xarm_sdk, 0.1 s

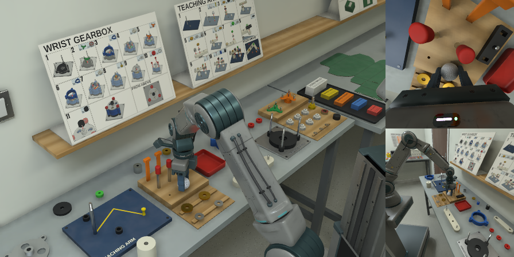R 218 -483 46, -1 0 -100, -49 -87 1, 41. Base. Camera 473 632 989, -21 -82 -54, -97 25 0
arm.set_servo_cartesian([218.3, -482.9, 45.7, 179.7, 0.3, -29.3])
arm.set_gripper_position(314)
base.move(0.0, 0.0, 0.0)

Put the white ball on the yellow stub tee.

arm.set_servo_cartesian([221.2, -481.7, 55.6, 179.7, 0.2, -29.3])
arm.set_gripper_position(238)
